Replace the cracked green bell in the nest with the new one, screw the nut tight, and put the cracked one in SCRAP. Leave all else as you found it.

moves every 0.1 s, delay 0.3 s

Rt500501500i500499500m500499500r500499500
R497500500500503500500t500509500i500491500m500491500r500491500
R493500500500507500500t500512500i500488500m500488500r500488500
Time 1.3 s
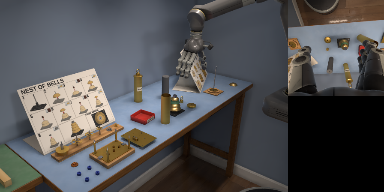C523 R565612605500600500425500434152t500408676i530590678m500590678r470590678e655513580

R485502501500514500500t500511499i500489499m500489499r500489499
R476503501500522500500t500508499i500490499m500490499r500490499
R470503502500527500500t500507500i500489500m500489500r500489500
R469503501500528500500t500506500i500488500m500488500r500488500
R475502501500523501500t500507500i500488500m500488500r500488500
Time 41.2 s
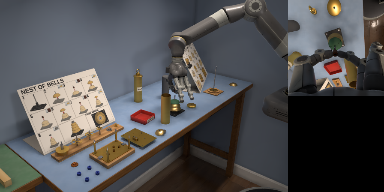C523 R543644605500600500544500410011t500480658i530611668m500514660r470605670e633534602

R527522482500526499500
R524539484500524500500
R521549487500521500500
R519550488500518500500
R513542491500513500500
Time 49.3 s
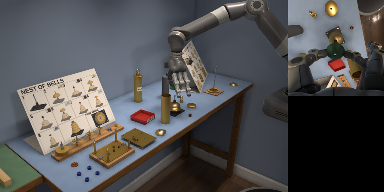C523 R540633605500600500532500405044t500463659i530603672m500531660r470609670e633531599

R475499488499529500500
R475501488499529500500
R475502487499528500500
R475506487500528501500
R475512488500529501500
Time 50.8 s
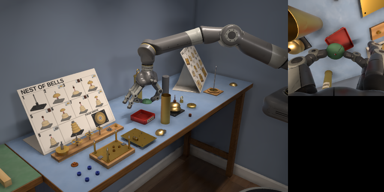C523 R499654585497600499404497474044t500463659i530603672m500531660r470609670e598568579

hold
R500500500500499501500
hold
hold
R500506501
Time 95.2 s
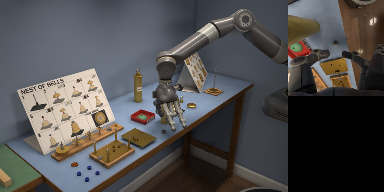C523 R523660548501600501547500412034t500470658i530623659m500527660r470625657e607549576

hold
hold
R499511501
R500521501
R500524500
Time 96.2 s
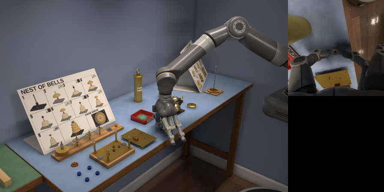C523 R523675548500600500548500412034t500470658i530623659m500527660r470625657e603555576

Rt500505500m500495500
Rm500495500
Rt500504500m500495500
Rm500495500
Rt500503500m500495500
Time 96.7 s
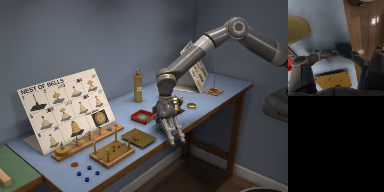C523 R523675548500600500548500412026t500474658i530622660m500524660r470625657e603555576

Rt500503500m500495500
Rt500500499m500498499r500499501
Rt500501498i500499501m500496497r500493506
Ri500495504
Rt500504499i500493505m500495498r500492506
Rt500504499i500493505r500492506
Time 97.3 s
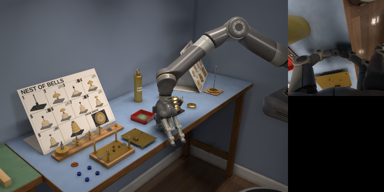C523 R523675548500600500548500412019t500476658i530622660m500519661r470624657e603555576

Ri500492505r500492506
Ri500492505r500492505
Ri500492505r500492505
Ri500492505r500492505
Ri500493504r500492504
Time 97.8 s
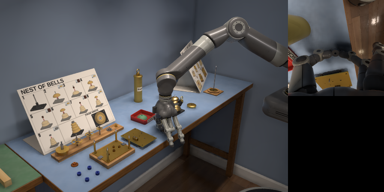C523 R523675548500600500548500412018t500477658i530611668m500518660r470612667e603555576

R500499500
R500496500
R500492500
R501486500
R501481500
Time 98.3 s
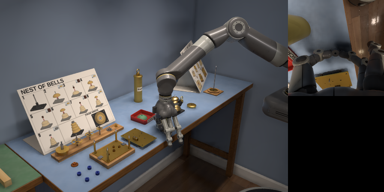C523 R523674548500600500548500412018t500477658i530601674m500518660r470600673e603555576

R500480500
R500484500
R500492500
hold
hold
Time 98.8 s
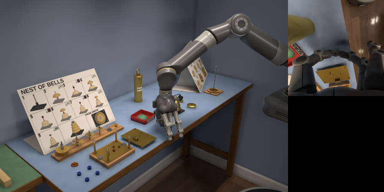C523 R523666548499600500548500412018t500477658i530601674m500518660r470600673e606550576

hold
R501489501
R501477503
R502460505
R503447508
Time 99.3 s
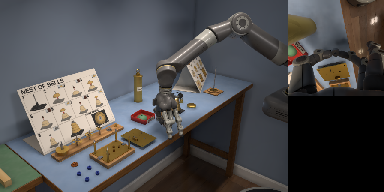C523 R523663548500600500548500412018t500477658i530601674m500518660r470600673e607549576

R505442514
R508446523
R511459537
R515474549
R518488557
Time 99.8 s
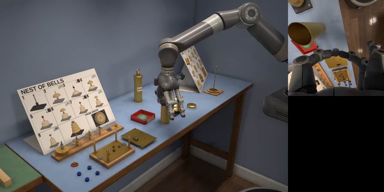C523 R525636555499600500548501412018t500477658i530601674m500518660r470600673e617537578

R519498559
R518508558500500499500
R517517555
R516528550
R514535543500501499500
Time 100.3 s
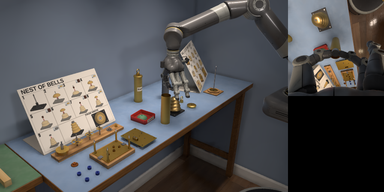C523 R535632588500600500548500412018t500477658i530601674m500518660r470600673e629530590

R510529531
R506518520
R504508509
hold
hold
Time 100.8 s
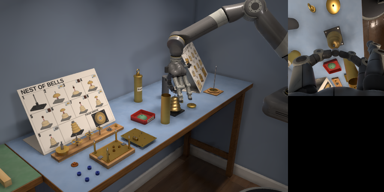C523 R541646606501600499547499412018t500477658i530600674m500518660r470600673e630534600

hold
R500505500
R500510500
R500510500
R500507500
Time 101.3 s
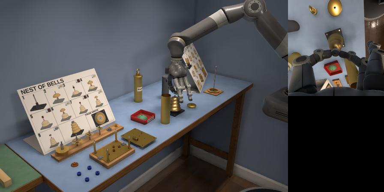C523 R541647606501600500547500412018t500477658i530600674m500518660r470600673e630535600

hold
hold
Rm500495498
hold
R500500500
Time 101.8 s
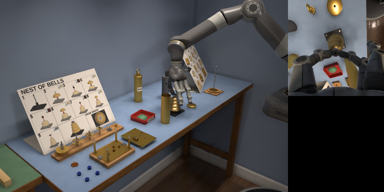C523 R541650606501600500547500412018t500477658i530600674m500518660r470600673e629536600

R500501500
R500502500t500502499m500496498
Rt500501500m500499500
Rt500499500m500501500
Rt500497500m500502500
Rt500496500m500503500
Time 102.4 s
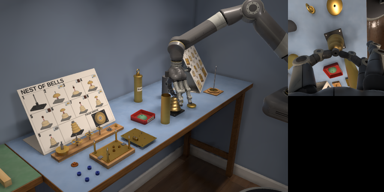C523 R541650606501600500547500412019t500477658i530600674m500519660r470600673e629536601

Rt500495500m500504499
Rt500495500i500512493m500507500r500512493
Rt500497500i500516490r500518489
Ri500516489r500518489
Ri500513490r500513491
Ri500509493r500507494
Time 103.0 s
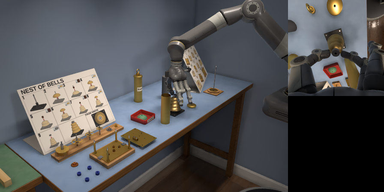C523 R541651606501600500547500412032t500471658i530610668m500526660r470610668e629536601

Ri500506495r500504497
R500498500r500503497
R500490500
R501481498r500502498
R503474487500499501500
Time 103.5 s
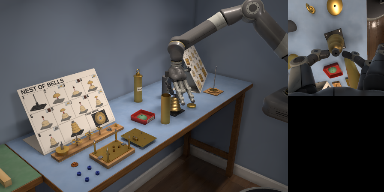C523 R541650606501600500547500412034t500470658i530624658m500527660r470623659e629536601

R505472476
R506477475
R504485481
R502493491
R501498497
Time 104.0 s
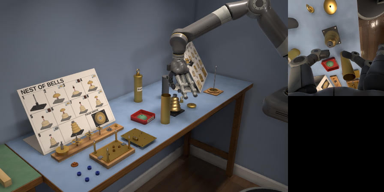C523 R543637598499600500548500412034t500470658i530624657m500527660r470625657e634529595

hold
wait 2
Rt500493508i500496504m500507507r500495504
Rt500474519i500485511m500527517r500485512
Rt500455519i500474517m500548518r500474517
Rt500448510i500473516m500552509r500472516
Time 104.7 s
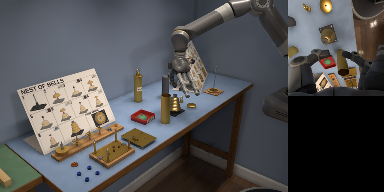C523 R544636595500600500548500412037t500469660i530624658m500529662r470624658e635528594

Rt500465502i500481510r500480510
Rt500482498
Rt500491498m500505499
hold
R501500499t500501499i500495501m500497500r500494501
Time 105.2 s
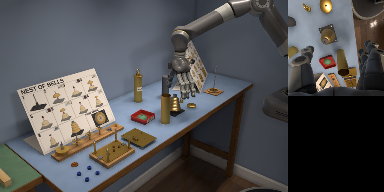C523 R544636595500600500548500412152t500413678i530592677m500588679r470592677e635528594

R505502494t500511499i500487500m500488500r500487501
R509504487r500488500
R513506481t500509498i500490499m500490499r500490499
R514508479t500507499i500489499m500490499r500490499
R513511481t500507500i500488500m500489500r500489500
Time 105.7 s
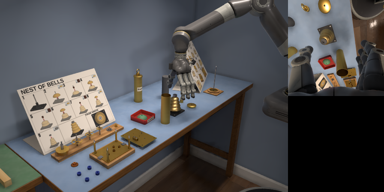C523 R546637593500600500548500412138t500418677i530580679m500579679r470579679e636527593

R511514484500500499500t500507500i500495500m500495500r500495500
R507516491t500507500i500496500m500496500r500496500
R501516498t500501500m500499500
R494510503t500506502i500492501m500493501r500493501
R488503507t500503500i500499500m500498500r500499500
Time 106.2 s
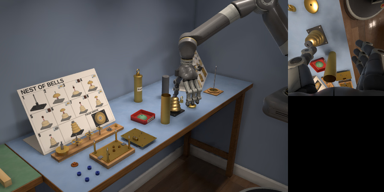C523 R552644583500600500548500412117t500428676i530568678m500568678r470568678e637525590

R483500513t500505500i500498500m500498500r500497500
R482500520t500513500i500495500m500494500r500494500
R493500526t500500499i500502500m500501500r500502500
R509500527t500496499
R524500517t500492499
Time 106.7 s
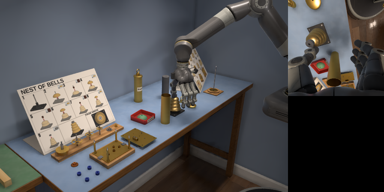C523 R545646589501600500548500412104t500436677i530562678m500563678r470562678e631530593

R532500502t500497499
R523500483
R509500472500501500500t500503500
R491500473
R476500479t500506501
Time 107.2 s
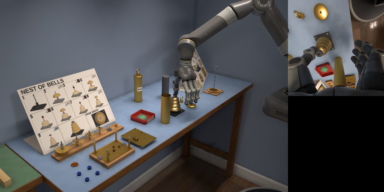C523 R554646594500600500548500412115t500427675i530565678m500565678r470565678e638526594

R467501494t500503501
R475503514
R494500527t500498500
R510500526
R523501515
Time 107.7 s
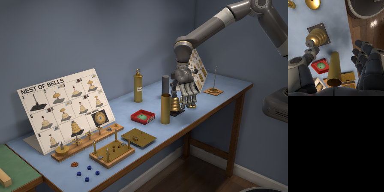C523 R545647589501600500547500412108t500434676i530565678m500565678r470566678e631530593

R529500500t500501500
R523499483
R510500472t500504501
R491500472t500506501
R476500479t500506501
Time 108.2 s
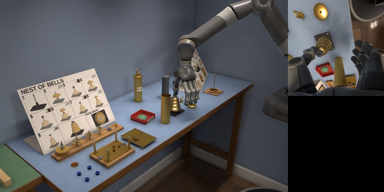C523 R554646594500600500547500412114t500428675i530565678m500565678r470566678e638526594

R468501496
R477502515t500499500
R495499524t500497500
R510499525
R524501515t500497500
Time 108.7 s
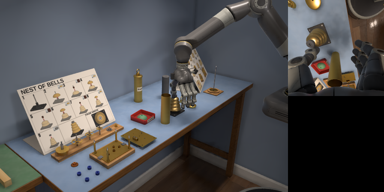C523 R545647589501600500547500412106t500436676i530565678m500565678r470566678e631530593

R530501501t500500499
R522500483t500503500
R509499472t500504500
R492500472t500506501
R476500478t500507501
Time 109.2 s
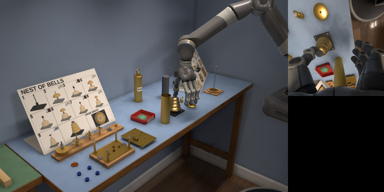C523 R554647594500600500547500412114t500427675i530565678m500565678r470566678e638526595

R467501494
R476502514
R495499525t500498500
R508499526t500497500
R510501516t500497500
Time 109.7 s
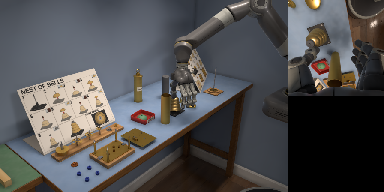C523 R544647590501600500548500412106t500436676i530565678m500565678r470566678e631530594

R507500505
hold
R500500499
R502500500
R514500498t500502500
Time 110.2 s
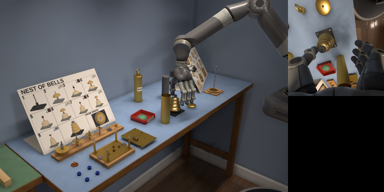C523 R547647596500600500548500412111t500431676i530565678m500565678r470566678e633530596

R524500494
R522499483t500505500
R509499473t500506500
R490500471t500506500
R475500477t500505500
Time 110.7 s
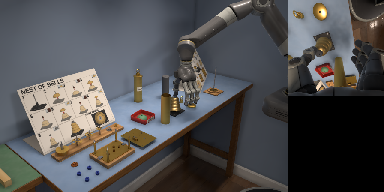C523 R554647594500600500547500412113t500428675i530565678m500565678r470566678e638526595

R469501497t500501500
R476501518t500499501
R494500528t500498501
R509500528t500503500i500496500m500497500r500496500
R508500522t500511500i500488500m500489500r500488500
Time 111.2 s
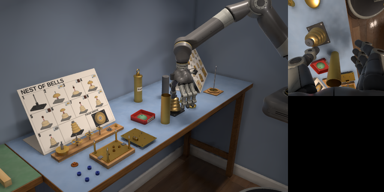C523 R544647589501600500548500412107t500434676i530565678m500565678r470566678e630531594

R501501518t500500499
R493502517t500497500i500488500m500489500r500488500
R490501519i500488500m500489500r500488500
R491500517i500488500m500489500r500488500
R494501513i500488500m500488500r500488500
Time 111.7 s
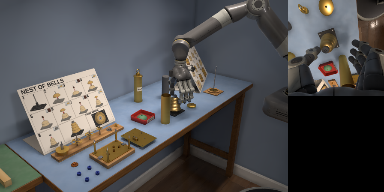C523 R544648601500600500548500412095t500436676i530554678m500554678r470554678e632532599

R497501507i500488500m500488500r500488500
R499500502i500488500m500488500r500488500
Rt500507500i500499500m500499500r500499500
Rt500515500i500498499m500498499r500498499
Rt500508500i500496500m500495500r500496500
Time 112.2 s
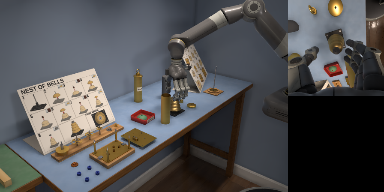C523 R541648607500600500548500412080t500433676i530535678m500536679r470535678e630535601

Rt500512500m500494500
Rt500512500i500496500m500495500r500495500
Rt500512500i500496500m500495500r500496500
Rt500512500r500497500
Rt500512500
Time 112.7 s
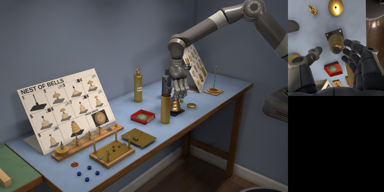C523 R541648607500600500548500412059t500448676i530530678m500531678r470530678e630535601

Rt500512500
Rt500512500
Rt500507498i500496499m500496499r500496499
Rt500515496i500491498m500491498r500491498
Rt500503500i500499500m500499500r500499500
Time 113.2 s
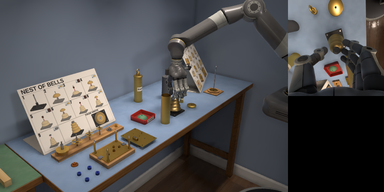C523 R541648607500600500548500412039t500465676i530527678m500527678r470527678e630535601

Rt500507499i500498500m500497500r500498500
R500500500500501500500t500512496i500495498m500494498r500495498
R500501500t500522492i500488497m500487496r500488497
R500501500500501500500r500489497
R500500500500507500500t500516494i500492498m500486496r500492498
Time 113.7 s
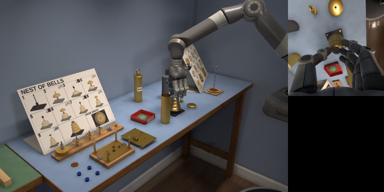C523 R541648607500600500547500412021t500477674i530521677m500522677r470521677e630535601

R501501499500518500500t500512496i500495499m500488497r500495499
R501502499500531500500i500496500m500487497r500496500
R501503499500543499500t500508498i500496500m500485496r500496500
R500504498499549499500t500509498i500496500m500484495r500496500
R500504498499551500500i500496499m500483494
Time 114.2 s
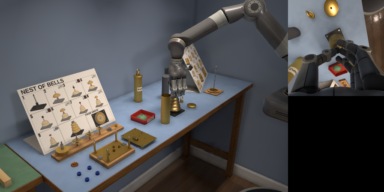C523 R541647607499600500521501402005t500491669i530509674m500520678r470509674e630534599

R500505499499552500500t500510496m500482494r500497499
R499505499499552500500t500509497r500498500
R499505499500552500500t500507498i500500501m500482495r500500501
R499506499500552500500i500501501m500483494r500501501
R499506499499552500500t500506498m500483494
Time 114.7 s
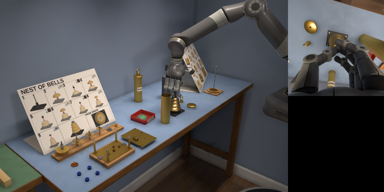C523 R542647607500600500425500434007t500491670i530505673m500521679r470504674e628532592

R499506499499552500500t500505499i500501501m500484495r500501501
R499506499499552500500t500503500i500503501m500486496r500503501
R499507499500553501500t500502500i500503501m500487496
R499507498500555501500t500502500i500503501m500488496r500503501
R498508496499555500500t500501500i500502501m500491497
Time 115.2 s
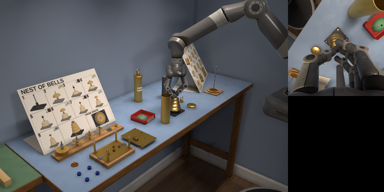C523 R542646608500600500404500527007t500488672i530507675m500519680r470507675e626531585

R497508495499555500500t500501501i500502501r500502501
R496508495500555501500
R494509495501554501500
R492509496501554501500
R494510498501553501500
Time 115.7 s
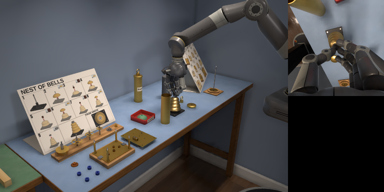C523 R543646608501600499465501594004t500487672i530509676m500514678r470509676e624531577

R495510500501543500500t500500501
R496510501501531500500
R497510501501517500500t500496502i500504501m500496498r500505501
R498510501500506500500t500488503i500512501m500504499r500512501
Rt500483503i500516501m500509499r500516501
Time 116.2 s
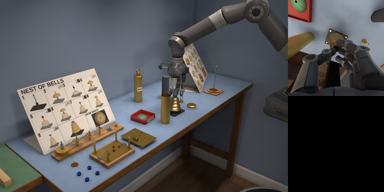C523 R542645606500600500548500588005t500489672i530510676m500517679r470509676e621531570

Rt500481505i500513501m500509500r500513501
Rt500479506m500507500
Rt500478506m500503500
Rt500489502
Rt500499500
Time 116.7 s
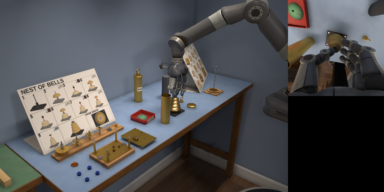C523 R541647607500600499552501585028t500475675i530526678m500526678r470526678e621532570

Rt500505499
hold
hold
hold
R500492500
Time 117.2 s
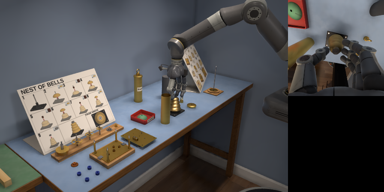C523 R541648607500600500552500585035t500469676i530527678m500527678r470527678e620532570

R500482500
R501469499500499500500
R503461498500496500500t500496500i500505500m500504500r500505500
R507458495500488500500t500487500i500514500m500513500r500513500
R512461490500480499500t500480500i500521500m500520500r500521500
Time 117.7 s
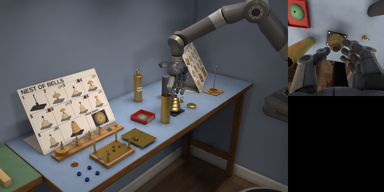C523 R541640606500600500552500586034t500470676i530527678m500527678r470527678e623530569

R516467486500473499500t500475500i500525500m500525500r500525500
R518473484500469499500t500472500i500526500m500527500r500527500
R519476484500469500500t500474500i500524500m500524500r500524500
R518478485500471499500
R513483488500478499500r500507499
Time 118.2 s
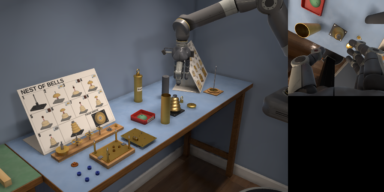C523 R548620601499600500513500599087t500445676i530555679m500555679r470555679e637520568

R507490493499486499500
R503496497499493499500
hold
hold
R500500500
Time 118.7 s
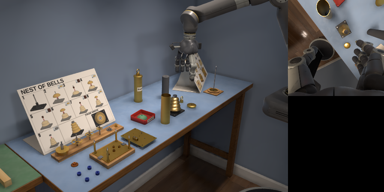C523 R555612595499600500477500597119t500428676i530570678m500570679r470570678e645515567

hold
hold
hold
hold
hold
